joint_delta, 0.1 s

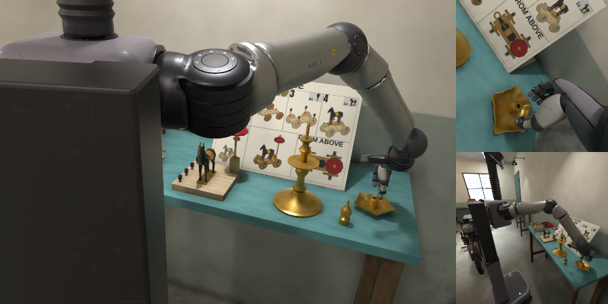R joints 108 43 -32 67 -91 40 68, 435 -560 64, 0 0 -100, 99 -12 0, 44, tips 12 11 104, 18 67 105, 3 68 105, -10 68 102. Torso joints 837. Base. Camera -428 -206 566, 90 4 -44, 7 -100 4

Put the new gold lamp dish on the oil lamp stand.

R487501511493505496498501i500500500m500500500r500500500 B500500500
